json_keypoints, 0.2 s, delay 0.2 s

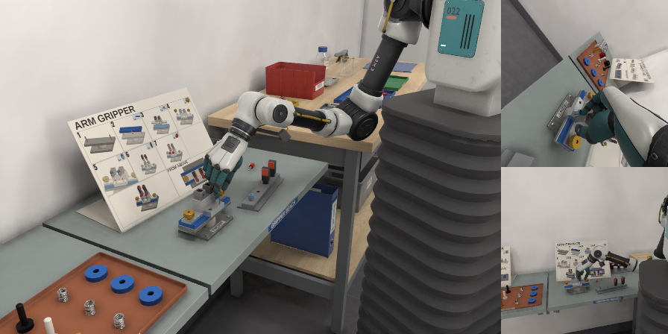R 477 -307 96, 17 -26 -95, 85 53 1, 10, tips 15 29 125, 15 65 125, 7 44 74, -9 40 66, -21 39 59. Base. Camera 914 570 591, -47 -78 -41, -86 52 -1
{"arm": {"points": [456.7, -275.9, 210.7, 463.9, -314.8, 96.4, 489.7, -298.6, 96.5], "thumb": [15.2, 28.7, 124.6], "index": [15.4, 64.7, 124.8], "middle": [6.6, 43.7, 73.9], "ring": [-9.5, 40.5, 66.0], "little": [-21.4, 38.7, 59.5]}, "base": [0.0, 0.0, 0.000]}

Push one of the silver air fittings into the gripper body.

{"arm": {"points": [456.3, -276.1, 208.4, 463.2, -315.1, 94.0, 489.3, -298.6, 94.1], "thumb": [15.2, 28.8, 124.6], "index": [15.3, 65.1, 124.9], "middle": [6.6, 43.6, 73.9], "ring": [-9.5, 40.5, 66.1], "little": [-21.2, 38.7, 59.5]}, "base": [-0.1, 0.1, 0.000]}
